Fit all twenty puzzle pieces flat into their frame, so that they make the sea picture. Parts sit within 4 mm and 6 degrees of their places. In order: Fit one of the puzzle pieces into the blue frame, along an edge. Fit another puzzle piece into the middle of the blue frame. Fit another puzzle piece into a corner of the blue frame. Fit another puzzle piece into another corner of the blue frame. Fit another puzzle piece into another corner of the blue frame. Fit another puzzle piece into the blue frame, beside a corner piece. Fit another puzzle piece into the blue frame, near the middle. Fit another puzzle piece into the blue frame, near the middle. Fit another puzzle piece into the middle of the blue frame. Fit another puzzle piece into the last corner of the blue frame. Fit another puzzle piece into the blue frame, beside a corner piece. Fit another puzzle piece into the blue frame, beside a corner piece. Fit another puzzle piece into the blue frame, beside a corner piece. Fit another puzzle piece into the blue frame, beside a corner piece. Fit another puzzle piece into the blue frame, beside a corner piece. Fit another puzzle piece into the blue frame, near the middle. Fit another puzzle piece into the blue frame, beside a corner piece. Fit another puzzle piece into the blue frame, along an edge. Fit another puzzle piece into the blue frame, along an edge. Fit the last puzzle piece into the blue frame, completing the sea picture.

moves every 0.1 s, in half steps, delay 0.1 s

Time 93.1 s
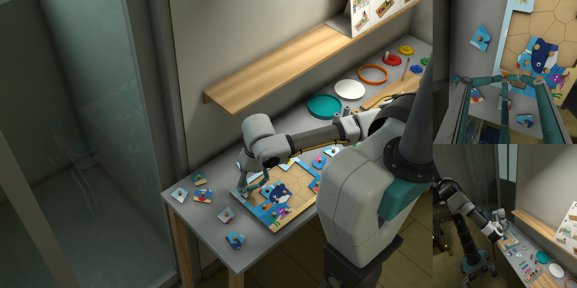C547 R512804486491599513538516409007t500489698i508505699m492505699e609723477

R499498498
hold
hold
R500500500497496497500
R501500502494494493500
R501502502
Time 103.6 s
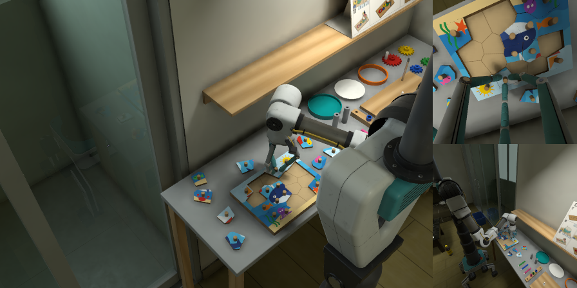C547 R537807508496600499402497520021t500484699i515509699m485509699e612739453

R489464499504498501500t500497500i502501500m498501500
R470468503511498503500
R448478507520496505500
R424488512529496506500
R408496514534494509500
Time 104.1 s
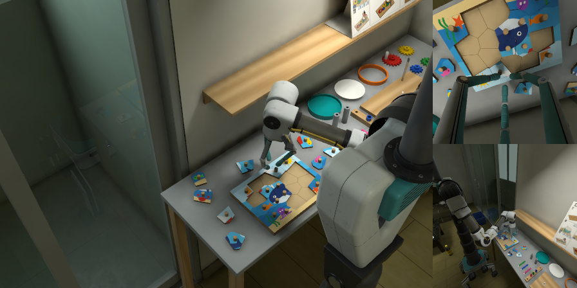C547 R529801510494599509402492518025t500481699i517510699m484510699e609740454

R408502514536494508500
R419506513531494507500
R442508509523496506500
R466506504514498504500
R484502501
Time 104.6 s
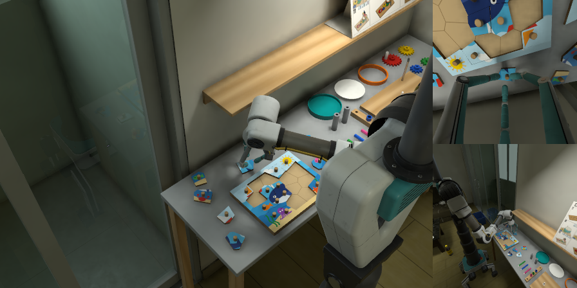C547 R514803514489596527402485513025t500481699i517510699m484510699e602741452

R494500500504500501500
hold
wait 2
R501498498
hold
hold
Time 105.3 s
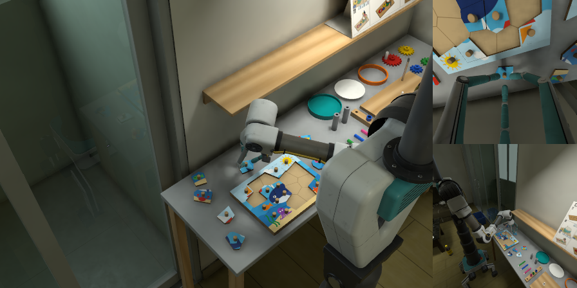C547 R513803514489595529402485512025t500481699i517510699m484510699e602741452

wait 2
R501508502
R498518507t500502500i498499500m502499500
R496530509t500504500i496497500m504497500
R494534508
R495530506t500504500i496497500m504498500
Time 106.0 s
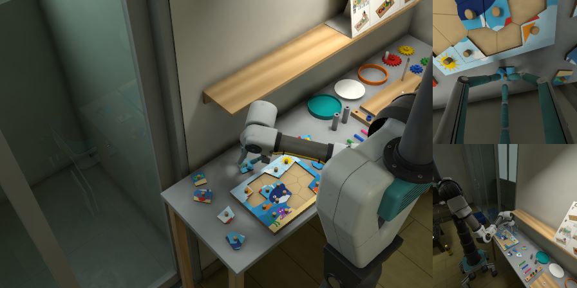C547 R513807516489595529402485513018t500484699i513507699m487507699e601741452

R497522503t500504500i496498500m504498500
R498512501t500504500i496498500m504498500
Rt500504500i496498500m504498500
Rt500499500i499500500m501500500
Rt500503499i494497498m506497498
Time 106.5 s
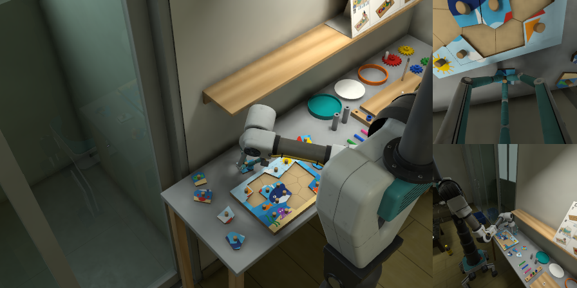C547 R513810517489595529402484512010t500488699i509506699m490506700e601741452

Rt500508497i489494495m511494495
R501498498i490494496
R503484495
R504464491t500506498m509494496
R509442487500504500500
R520430484500512500500
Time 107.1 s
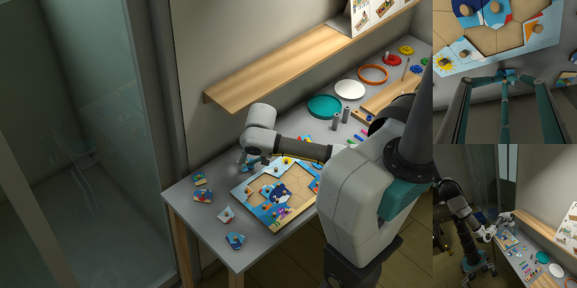C547 R513806516489595529402484513008t500489699i509505699m492505699e602741452

R547440482498534501500
R575458480496558501500
R607480475494586502500
R630490474494606502500
R640496473492616500500
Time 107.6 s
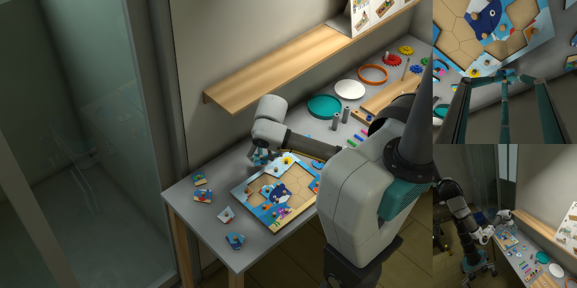C547 R530798512499596528417484553008t500489699i509505699m492505699e606745443

R639500476491614498500
R615510479493594498500
R585520483495570497500
R549526490497542497500
R526524495
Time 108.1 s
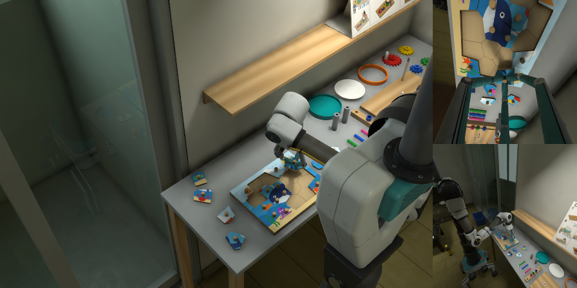C547 R553801508515597519464488592008t500489699i509505699m491505699e605748431

R507516496t500507498i491493497
hold
hold
Rt500506498i492495496m507496497
R499498498t500504499i494496497m505497498
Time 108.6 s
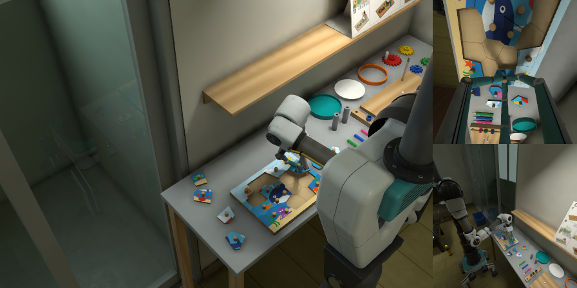C547 R554803508516597518466488593008t500489699i509504699m492505699e605748430

hold
hold
Rt500505498
hold
R498496499
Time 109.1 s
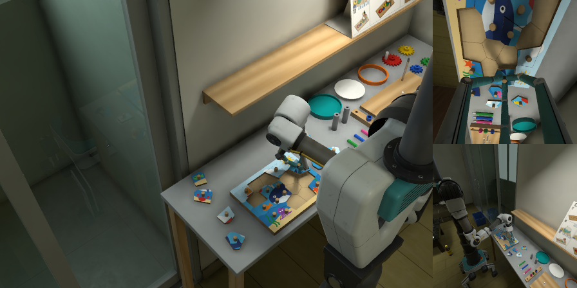C547 R554804508516597518466488593008t500489699i509504699m491505699e605748430

hold
hold
hold
R500498500499504504500
R501500502500506506500
R501504502500506506500
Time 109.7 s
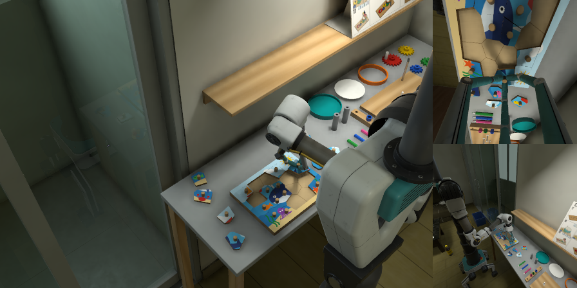C547 R554803508515597518467488594008t500489699i509504699m491505699e605748430

R500506500
R499508498
R499510498
R499510498
R499510498
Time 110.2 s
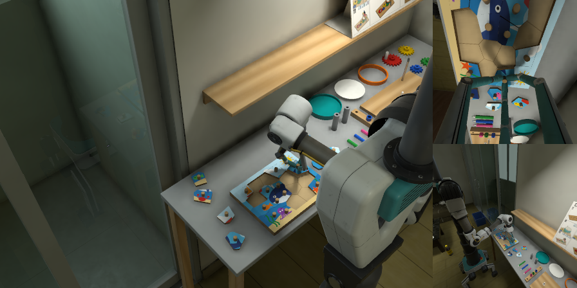C547 R554805509513598517469488594008t500489699i509504699m491505699e605748430

R500508500
R500508500
hold
hold
R499498498
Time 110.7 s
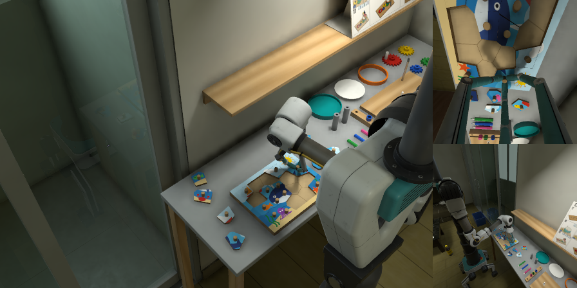C547 R554807509513598517469488594008t500489699i509504699m491505699e605748430

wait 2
Rt500502499i497498499m503498499
R499500498t500501500i500500501m500500501
Rt500499500i501501500m499501500
Rt500498500i502501500m499501500
R499498498t500498500m498501499
R499496498t500497500i503502500m497501500
R499490498t500493500i507504500m495503500
R499482498t500492501
R501470504501500502500t500497501i503502500m497502500
R506464515499500502500
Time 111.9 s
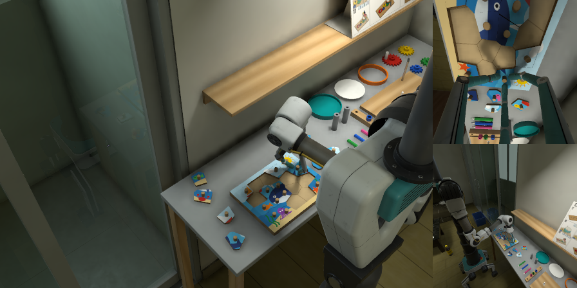C547 R554806509513598517469488594025t500479699i516509699m485508699e605748430

R519468542496498507500t500502500m499501500
R530478575493496510500
R543488610490494515500
R551494633487494519500
R551498633487496520500
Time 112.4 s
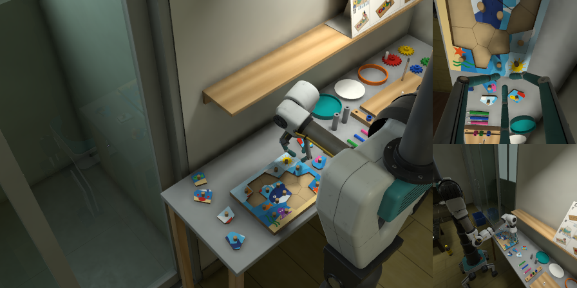C547 R558802522507599513468490594025t500481700i516509699m484509699e606745442

R547502618491496519500
R532504582494496514500
R520504548
R508502521
hold
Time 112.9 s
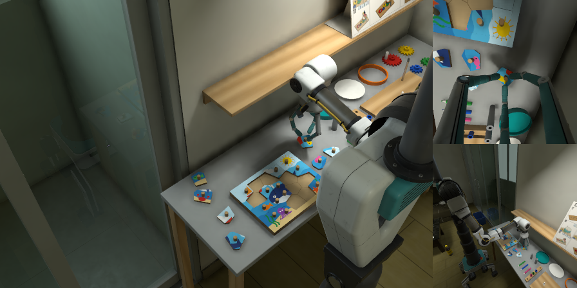C547 R565803542496600506466493594025t500481700i516509699m484510699e606740454

hold
hold
R499506498
R498516501
R498528501
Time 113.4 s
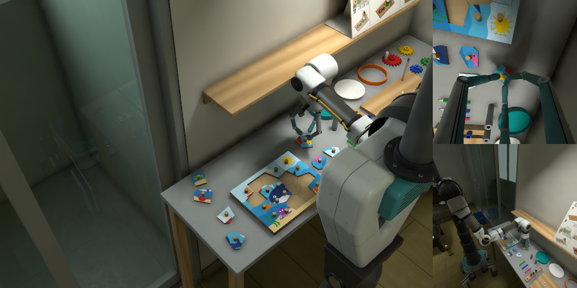C547 R565804543496600507466492594025t500481700i516509699m484510699e606740455

R498532501t500503500i498499500m502499500
R499528498t500505500i496498500m504498500
R499520498t500505500m504498500
R501510498t500505500i496498500m504498500
Rt500505500i497498500m504498500
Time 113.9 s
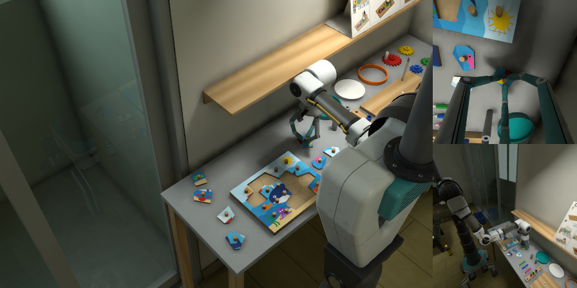C547 R565810543496600507466492594015t500487699i512507699m488507699e606740454

R499500498t500505500i497498500m504497500
R499496498t500505500i497498500m504497500
R499482498t500501500i500501500m500499500
R499466496t500505498i495497498m506497498
R496444493500502500500t500508496i489494495m511493495
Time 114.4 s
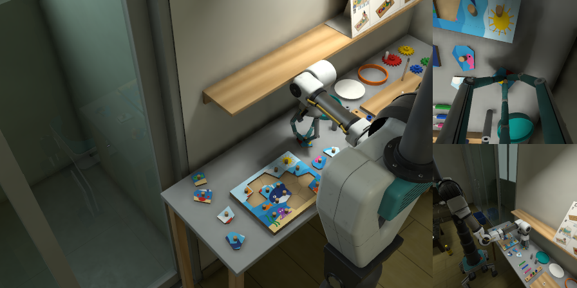C547 R565808543496600507466492594009t500491700i510506699m490506700e606740454

R491434484500506500500t500511495i486491494m515491493
R474442462500518500500t500510496
R455462438498528501500t500509497i487493495m514492494
R434480409498542501500
R418490391498550501500
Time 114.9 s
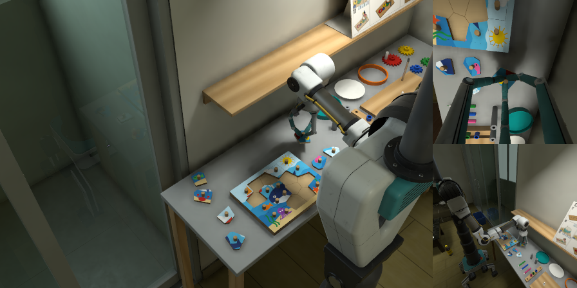C547 R559799535496600507479493598007t500492699i510505699m491506699e602743449

R408496377498556501500
R404496372498558499500
R404496372498560499500
R403496370499560498500
R404498372499560498500e420504398
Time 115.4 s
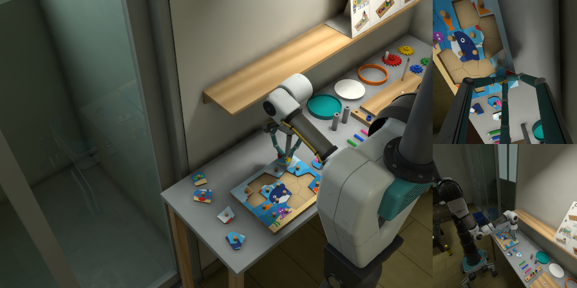C547 R540799509499600507520494598007t500492699i510505699m491505699e585748428

R406498371498560499500e422498398
R408498377498558501500e426490403
R414500385498554501500e442488417
R431508406499544498500e471492444
R451518431499532498500e498500473
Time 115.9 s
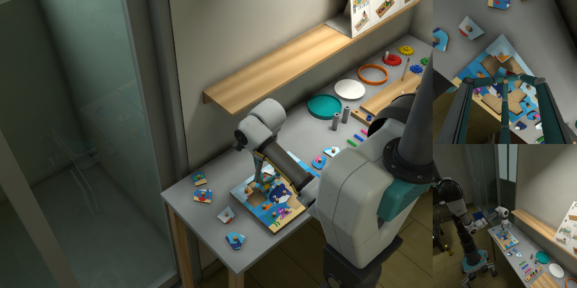C547 R522799485502600505557494582007t500492699i510505699m491505699e572747409

R471526458e515504494
R486524479498510501500e521506506
R495516491
R499508496
Ri486494495m514493494
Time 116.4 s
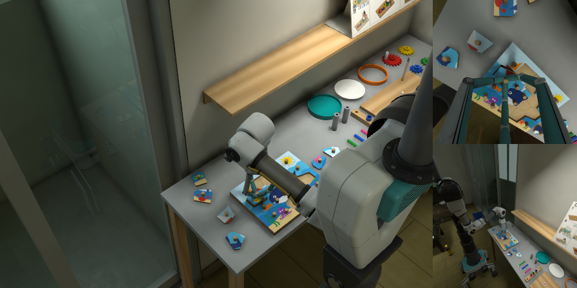C547 R519803480503600504564495577007t500492699i510505699m491505699e575748409

hold
hold
R497498497503502497500
R495500497505506494500
R495502497
R496506499
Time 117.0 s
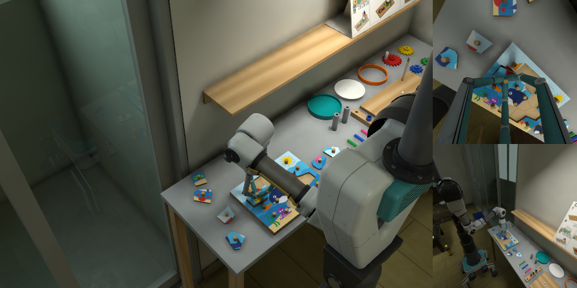C547 R519804480505600506565493576007t500492699i510506699m491506699e574747409

R498508499
R499508498500502500500
R499510496
R501510496
R501510496
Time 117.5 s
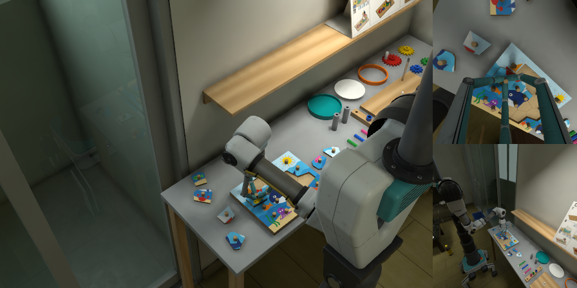C547 R518806480505600506566492575007t500492699i510506699m491506699e574747408

R501506498
R499504498
hold
hold
Rt500508498i485494495m515494494
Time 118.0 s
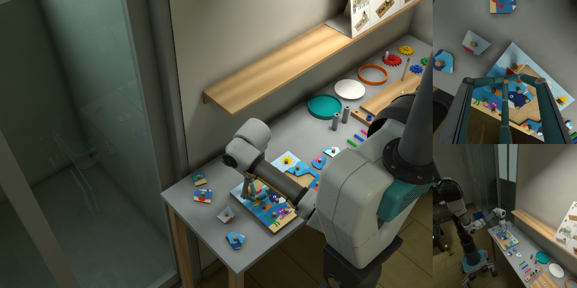C547 R518807480505600506566492575008t500492699i510506699m491506699e574747408

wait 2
Rt500504498i493497497m508497497
R499500498t500500499i500499500m500499500
Rt500499500i501500500m499500500
Rt500498500i501501500m499501500
Rt500498500i502501500m499501500
R501496498t500497500i502502500m498501500
R501488498t500493500i504503500m495502500
R499480498i503502500m496502500
R494472495500496500500t500496501
R487468491500488500500t500498501m499500500
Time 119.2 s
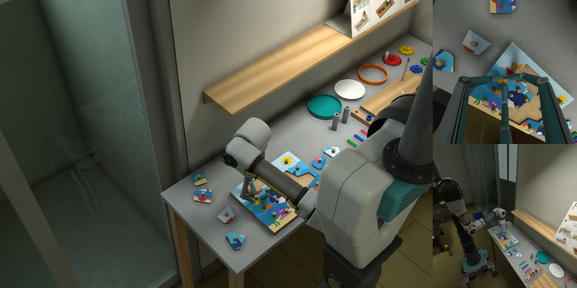C547 R518806480505600506566492575022t500483699i515509699m485509700e574747408

R470472482496470499500
R448480472494450502500
R424488460492428502500
R410496449490414503500e491498540
R410500449490414503500
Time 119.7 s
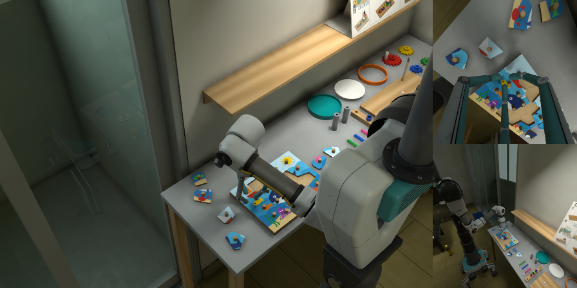C547 R509802475503600504541495591023t500482700i515509699m484509700e571747412

R421504457493424504500
R443506469495446504500
R465506479497466503500
R484504488497484503500
hold
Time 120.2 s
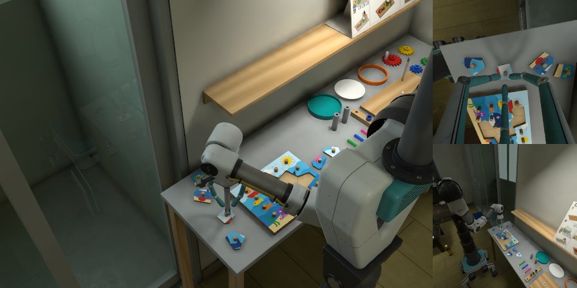C547 R496803468501600501498499600023t500482700i515509699m484509700e569746418

hold
hold
R500508500
R498516501
R498526501
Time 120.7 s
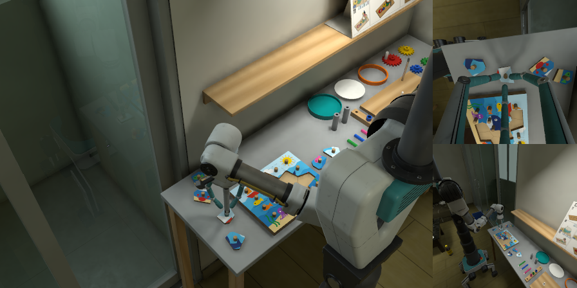C547 R495804467500600500496500600023t500482700i515509699m484509700e570746418

R498530501t500503500i498499500m503499500
R500528500t500505500i496498500m504497500
R499522498t500506500m504497500
R501512498t500505500i496497500m504497500
Rt500505500i496497500m505498500
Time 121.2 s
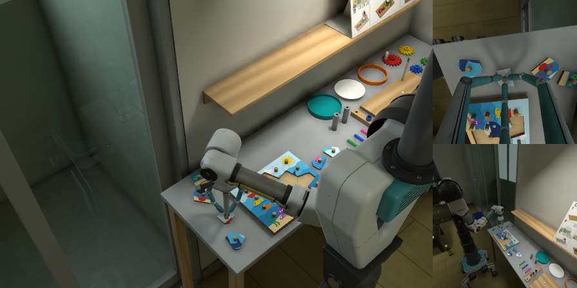C547 R495810468500600500497500600013t500488700i512507699m488506700e570746418

Rt500506500m505498500
R499496498t500502499i499499499m502499499
R499484498t500505497i493496497m507496497
R500468500t500509496i487493495m512493495
R502446501t500511496i485492494m514492494
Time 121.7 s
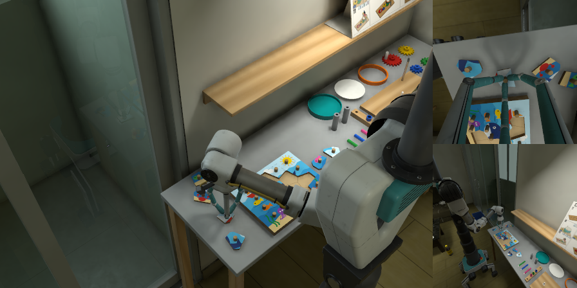C547 R495809468500600500497500600008t500491699i510506699m491505700e570746418

R509436508i486492494
R526444526502504499500
R547464547500506500500
R571482571500510500500e533506536
R585492585499512498500e542506544
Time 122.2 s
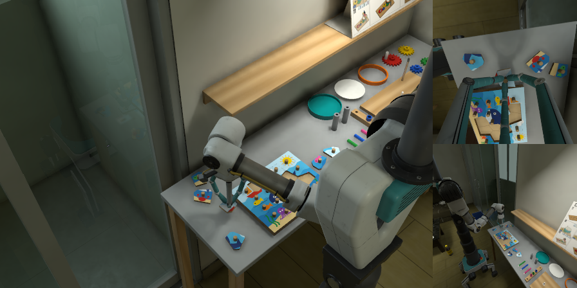C547 R500799473500600500499500600007t500492699i509506699m491505699e572747420

R590496594499514498500e545504547
R587500591499514498500
R571508573500512500500
R553518553502508499500
R532524530
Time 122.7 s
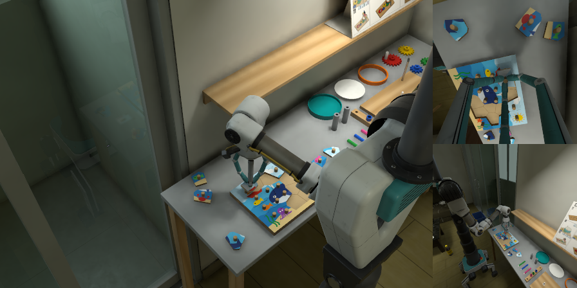C547 R517800491500600499508501600007t500492699i509506699m491505699e580747428

R517524514502502499500
hold
hold
hold
hold
